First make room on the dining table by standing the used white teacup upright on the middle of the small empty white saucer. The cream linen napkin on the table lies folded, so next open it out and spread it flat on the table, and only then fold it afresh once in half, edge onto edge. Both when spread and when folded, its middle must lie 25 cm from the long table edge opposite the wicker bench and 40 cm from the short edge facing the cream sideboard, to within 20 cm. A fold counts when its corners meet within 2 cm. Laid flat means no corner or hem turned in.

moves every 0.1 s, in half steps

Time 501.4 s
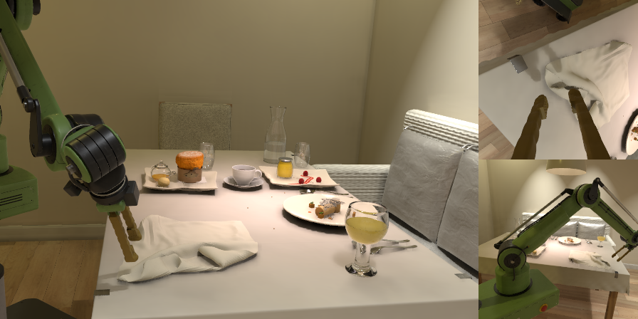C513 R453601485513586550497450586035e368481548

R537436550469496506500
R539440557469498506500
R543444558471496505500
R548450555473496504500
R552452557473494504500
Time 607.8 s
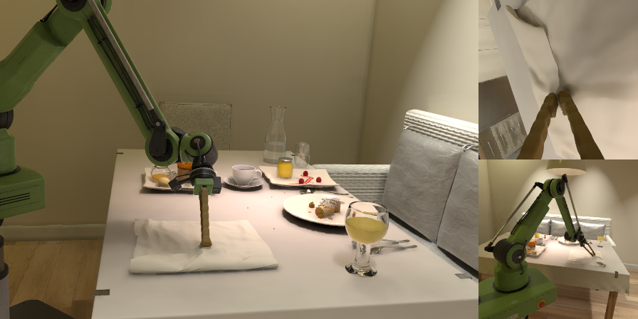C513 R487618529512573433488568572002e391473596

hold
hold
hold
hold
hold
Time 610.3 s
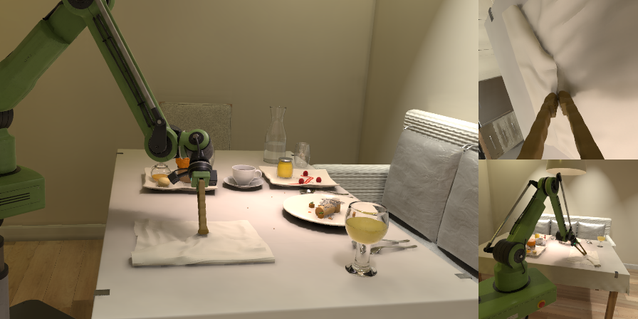C513 R484618549513571431488570570002e391470607

hold
hold
hold
hold
hold
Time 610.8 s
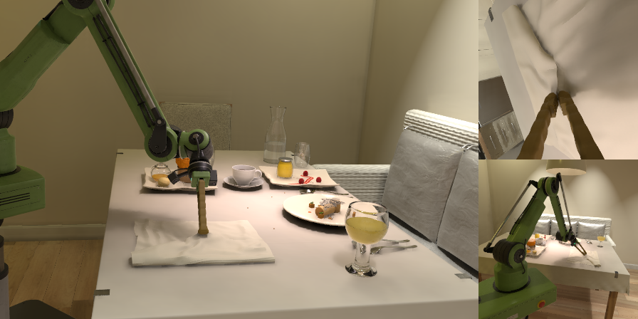C513 R484618549513571431488570570002e391470607

hold
hold
hold
hold
R500498500498500499509
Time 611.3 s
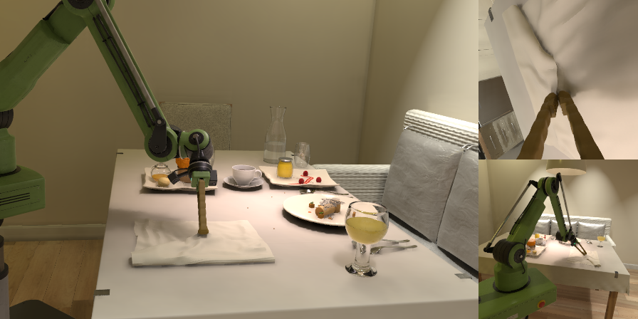C513 R484618549513571431488570570003e391470607

R499498502498500499513
R497498503500500500500
R498498506502500501505
R498498512
R498496519
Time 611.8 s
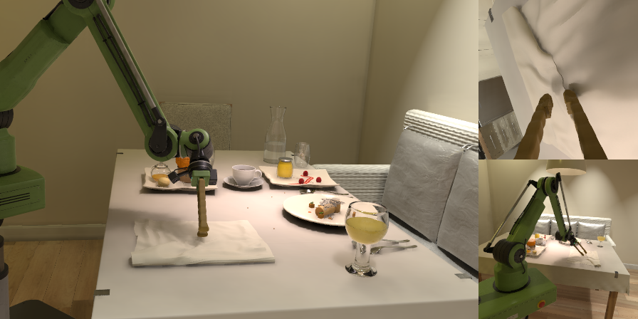C513 R484618551513571431488570570019e390470608

R494488526
R489480530501500498506
R478466521512494502500
R471456507520488504500
R478466498517490501500
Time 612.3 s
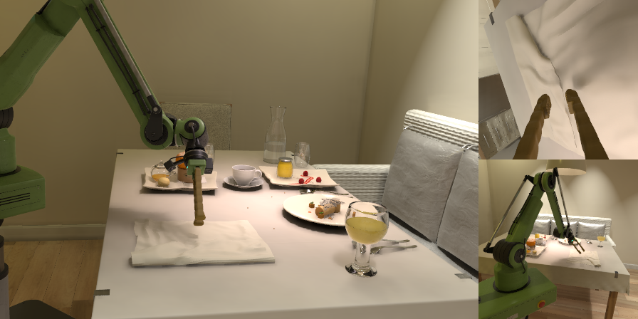C513 R480611557515576437485565574025e382462610

R491488498
hold
hold
R483492492510490503504
R467484484521482506506
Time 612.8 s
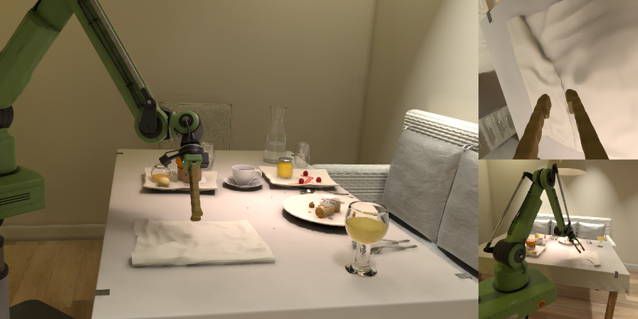C513 R478610556517579441481561577025e377459608

R450482470525480510500
R446490464524480512506
R446494456524478512500
R442494448524478512503
R449496446522480510500
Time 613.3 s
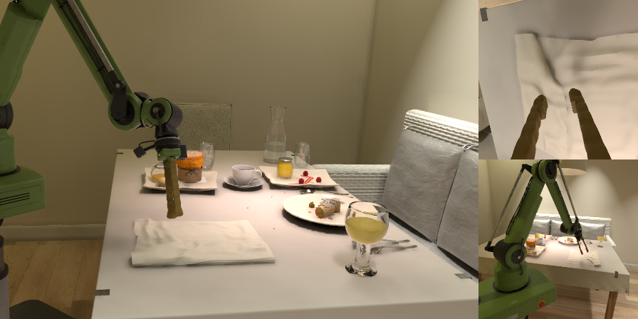C513 R464607547517592464460540583037e363452600

R454496445522480510500
R457502442523478513500
R460510442521478515504
R460516442519478515500
R462520446516480515500
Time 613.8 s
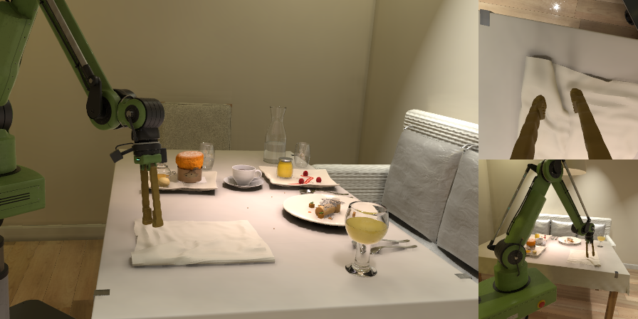C513 R453608532512598485441519579041e360453589

R476516466511488512500
R490506487
hold
R498498499
R500500497500500500503
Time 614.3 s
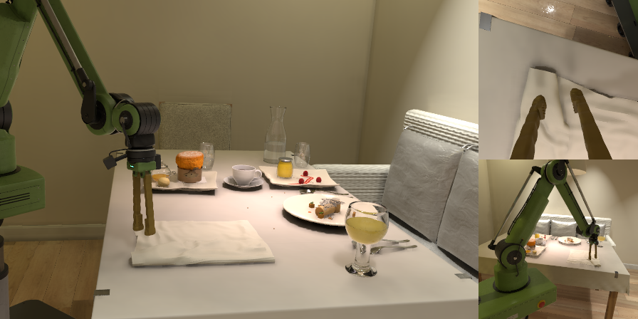C513 R450610528507599491436512576041e361455585

R501504496502500501500
R503508490503502503496
R503516484506504505500
R502524481509504508491
R504528485511504509500
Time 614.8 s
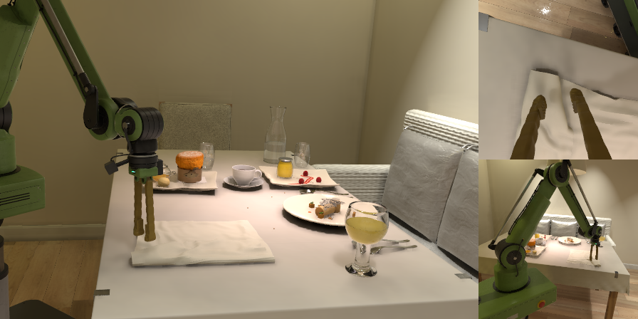C513 R451614525504600495437506578035e365458581

R503526490511502509500
R501526496506502505500
R500528497
R498522499
R498516499
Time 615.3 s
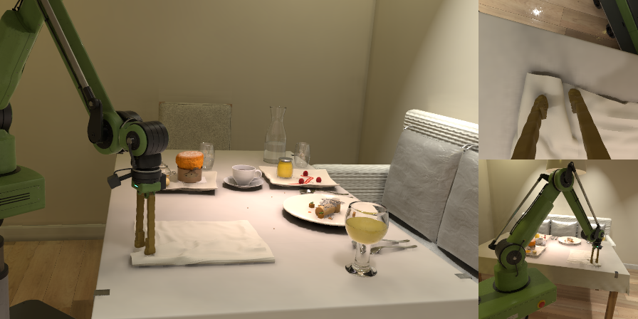C513 R451621524500600499438500579035e370463577

hold
hold
hold
R498500499502500501494
R497500500502500501488
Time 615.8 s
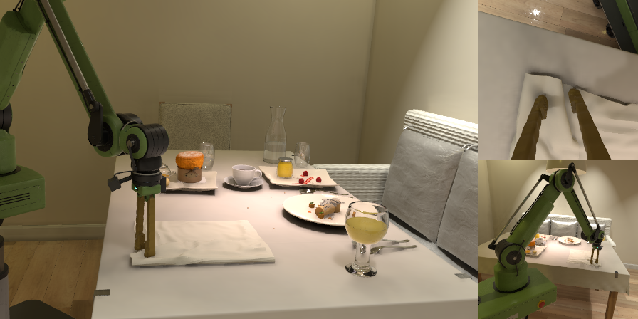C513 R451622524499600500438500579032e371464576

R497500500
R497500503500500500490
R497500503
R497498503501500498493
R497498500
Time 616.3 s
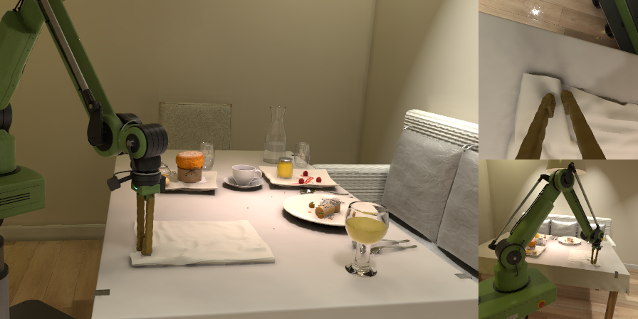C513 R451622525500600500438500579010e370464577

R498500499500500500500
hold
hold
hold
hold
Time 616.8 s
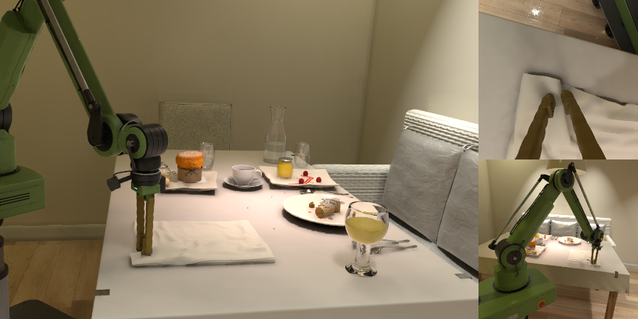C513 R451622525500600500438500579010e370464577

R497500500
hold
R500502500
hold
R498504499
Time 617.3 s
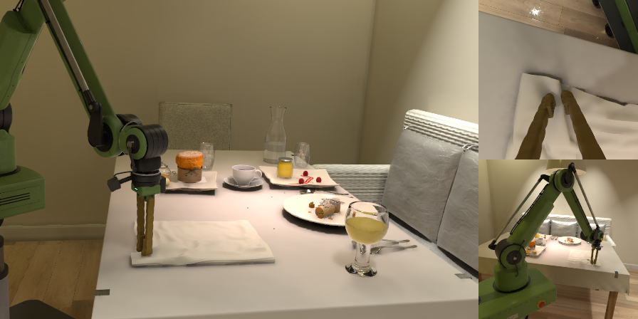C513 R451622526500600500438500579010e371464577

hold
R498504499
R500504497
R500504497
R500504497
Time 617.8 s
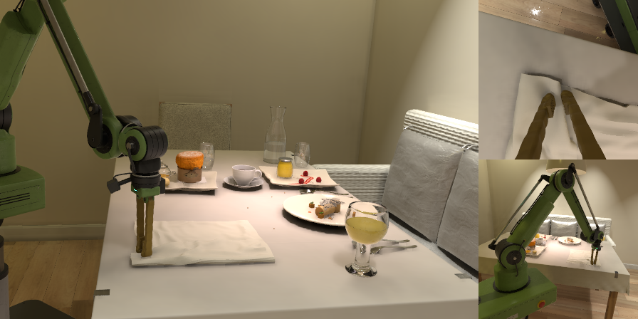C513 R450623526500600500438500579010e371464576

R498500499
hold
hold
hold
hold
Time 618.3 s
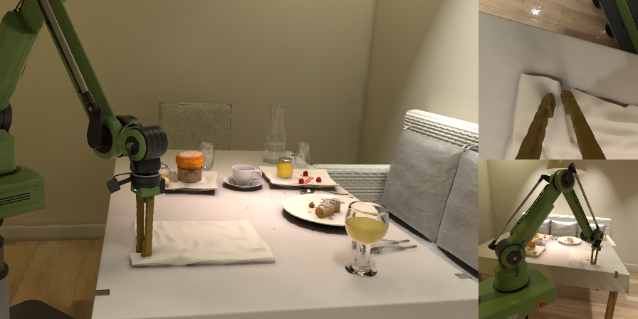C513 R450623526500600500438500579010e371464576

hold
hold
hold
R498502499500500500495
R500502497500500500495
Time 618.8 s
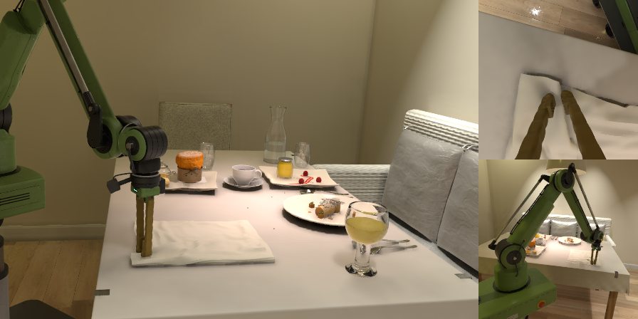C513 R450623526500600500438500579008e371464576

R500500497500500500495
R501502496
hold
hold
hold
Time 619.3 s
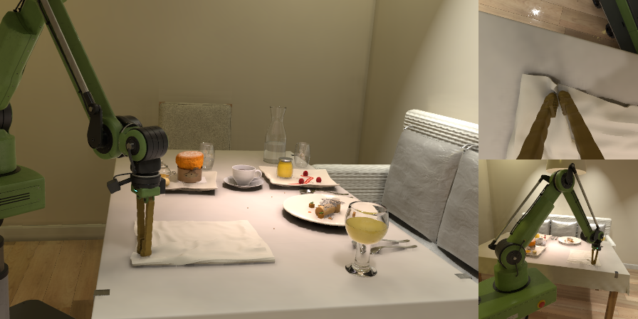C513 R451623525500600500438500579001e371465576

hold
R500494497503500503500
R500484497506500505500
R501476496511500506500
R501470496514500509500
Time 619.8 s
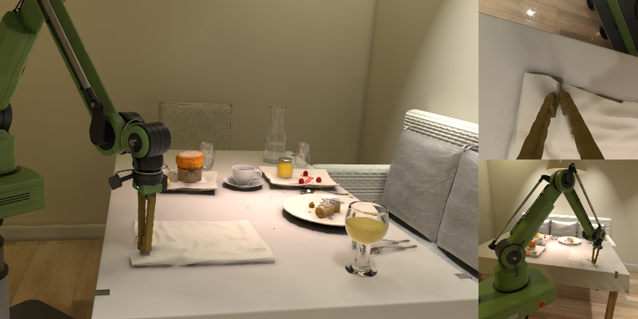C513 R451620525496600505439493579001e371464576

R503470493516500513500
R505472491519500515500
R507474488520500516500
R509474489520500514500
R509478489515500510500
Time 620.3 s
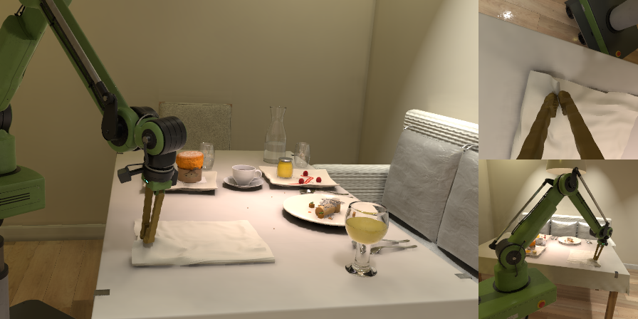C513 R453612523484596521441473576001e374469571

R506486492511500509500
hold
R501498498
hold
hold
hold
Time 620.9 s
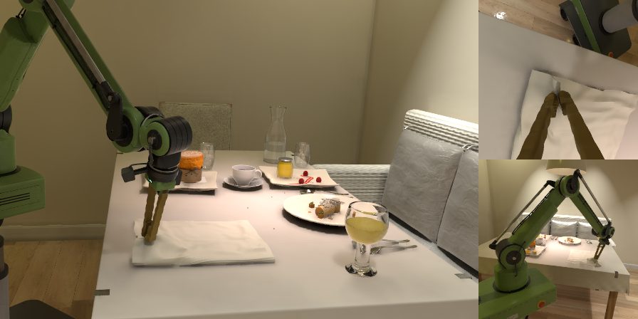C513 R453611522481595524441469575001e375471569

hold
hold
hold
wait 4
R500490497503500503500
R501480496506500505500
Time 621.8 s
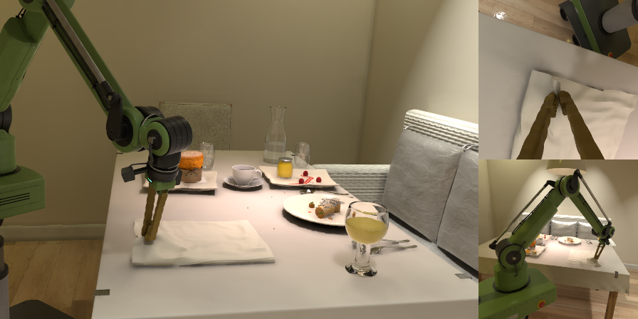C513 R453611522480595525442468575001e375471569

R505480491508500506500
R509486486509500505500
R509494482507500503500
R511498480505500504500
R507500488
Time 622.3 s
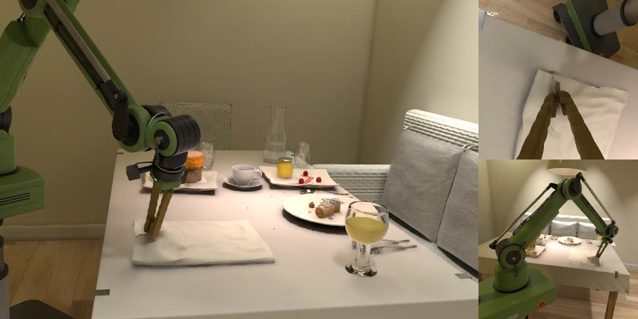C513 R456608519476592531443461572001e378475566

R502500494
hold
hold
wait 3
R500498497
R508500493500498500500
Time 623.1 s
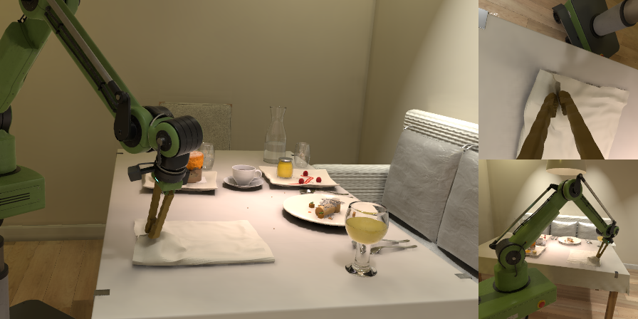C513 R456608518476592531443461572001e378476565

R517502488500496500500
R523504488500496500500
R523506488500496500500
R518508487500496500500
R517508485500496500500
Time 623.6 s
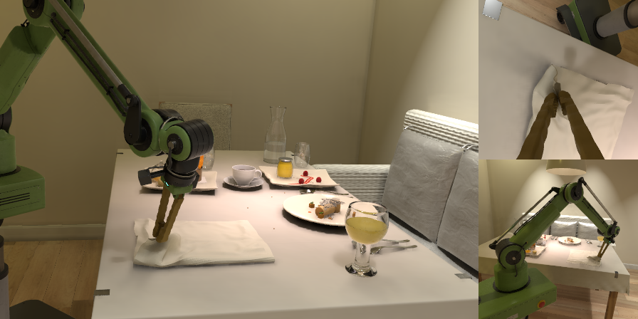C513 R462609515474592530441461570001e382481564

R517508485
R520510488500498500500
R518512487
R516512487
R513512484
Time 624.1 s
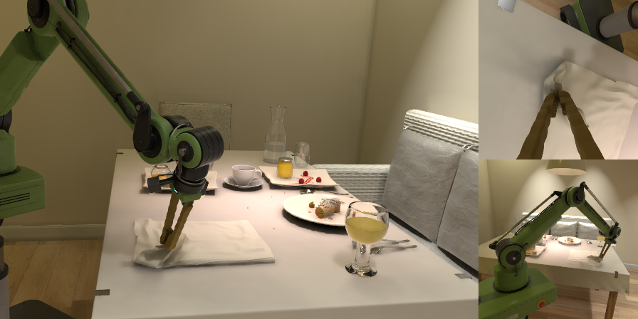C513 R466612512474592530440460569001e386486561

R514512483
R514512483
R513514484
R506510489
hold
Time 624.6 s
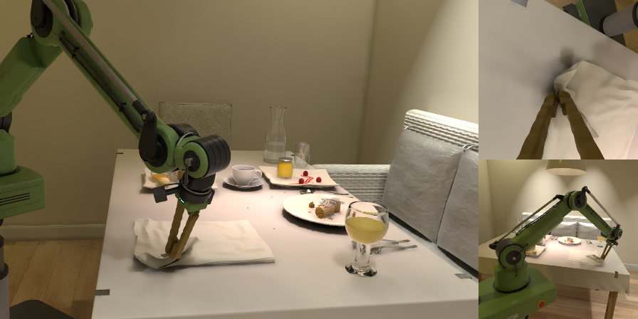C513 R470615508474592530440460569001e388491559

hold
R501504496
R502510494
R503514493
R503512493
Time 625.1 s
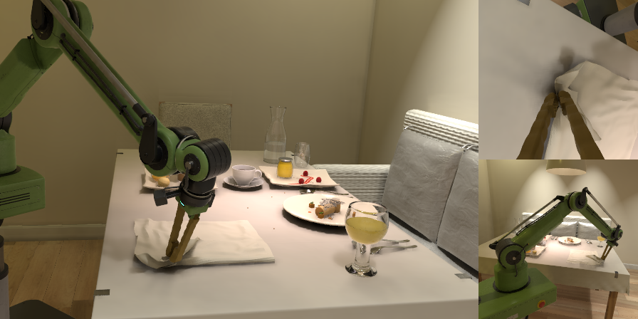C513 R470617508474592530440460569001e389493558

R501508496
hold
hold
hold
hold
R500498497500500500509
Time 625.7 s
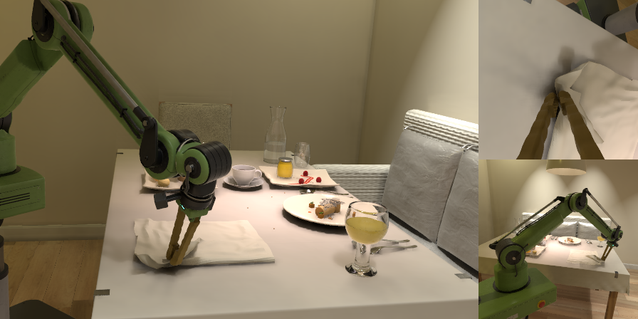C513 R470618507474592530440460569001e389493558

R500496497500500500514
R500494497
R501490496501500498511
R503484493
R503476493498500499506
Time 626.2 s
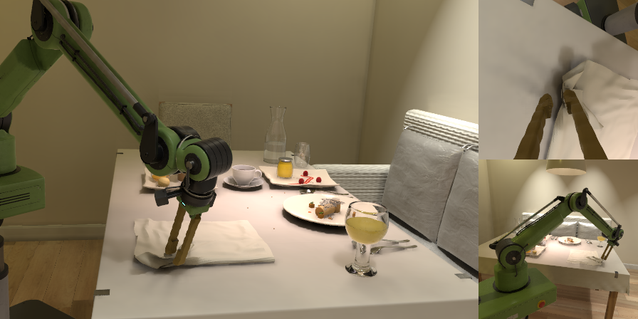C513 R471615506474592530440461569022e389493558

R502466494491504495500
R498458499485508490504
R493468502480508486500
R487484507479510485504
R481492518478510482500
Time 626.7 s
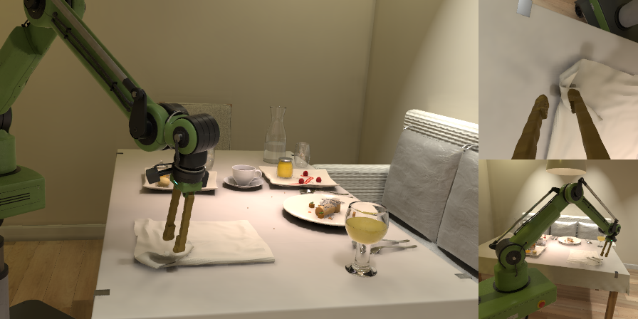C513 R470608507485598517442478578033e382480564

R473496530480510484500
R470500537481508485500
R470502537484508487504
R471502536486506489500
R476504532489506491500
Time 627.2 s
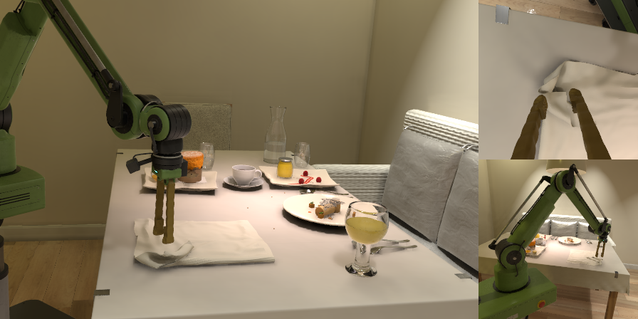C513 R463609517498600502446498584037e372466575

R484502520494504495500
hold
hold
hold
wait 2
R501502498
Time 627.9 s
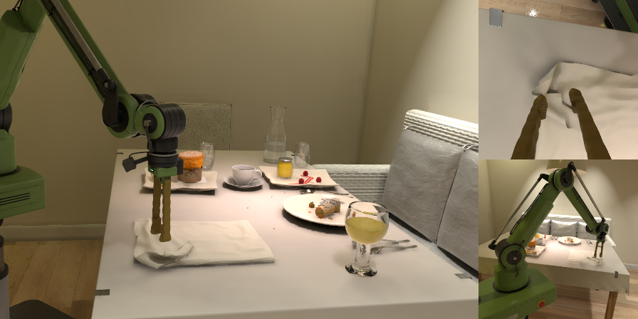C513 R461609518500600500447500585037e370463577

hold
hold
hold
R503504497500504500493
R507510498500508500481
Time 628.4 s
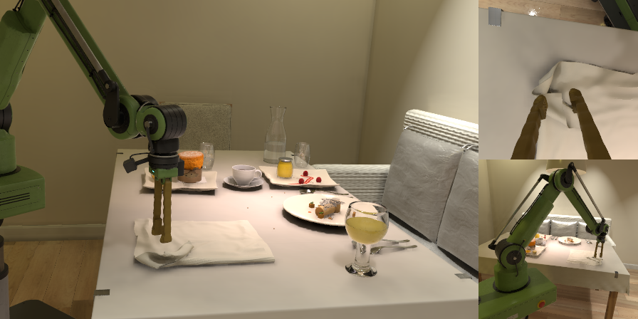C513 R462610518500600500449500586037e370464577

R511520499500512500500
R514526499500514500472
R514530496500514500500
R513528493500514500488
R511528493500512500500
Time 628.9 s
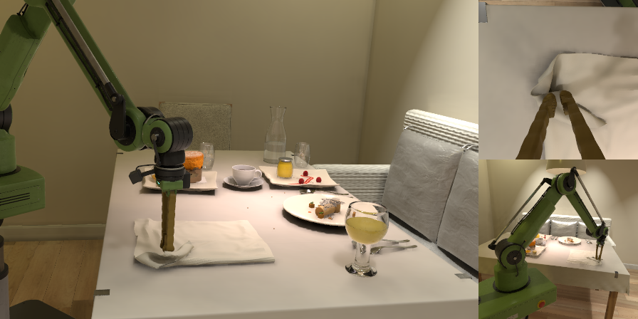C513 R466617518499600500460500591006e375468575

R509528495500510500500
R505522497501508498500
R501514498
R501506498500502500497
hold
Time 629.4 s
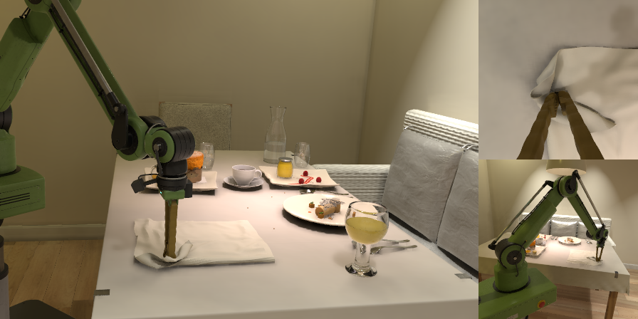C513 R467621517500600500464500593000e378471573

R498500499500500500507
hold
hold
hold
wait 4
R498502499
